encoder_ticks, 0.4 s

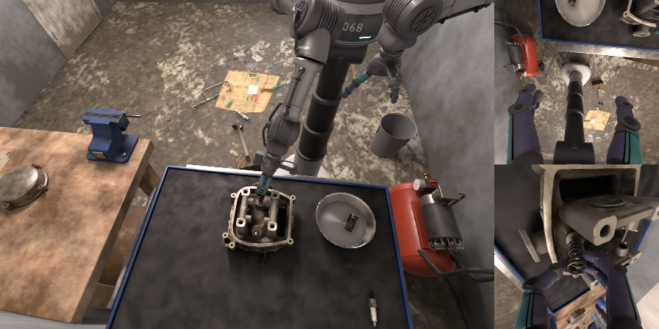R joints 107 -19 -22 76 25 -10 -3, 477 -201 1052, 46 -25 -86, 88 0 47, 14, tips 0 -14 96, 8 12 97, -8 11 97. L joints 124 13 70 89 124 81 -22, 326 17 1246, 0 0 -100, 0 -100 0, 83, tips 0 50 96, 8 -49 97, -8 -49 97. Torso joints 530. Camera 757 -165 1624, -52 -12 -85, -14 99 -5
3263,1826,1803,2907,2332,1936,2016,14,0,-14,96,8,12,97,-8,11,97,3459,2194,2848,3065,3455,2970,1798,83,0,50,96,8,-49,97,-8,-49,97,530

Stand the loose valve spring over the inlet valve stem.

3234,1824,1796,2898,2339,1980,2026,0,0,0,90,8,0,92,-8,3,94,3459,2193,2848,3065,3455,2970,1798,83,0,50,96,8,-49,97,-8,-49,97,530
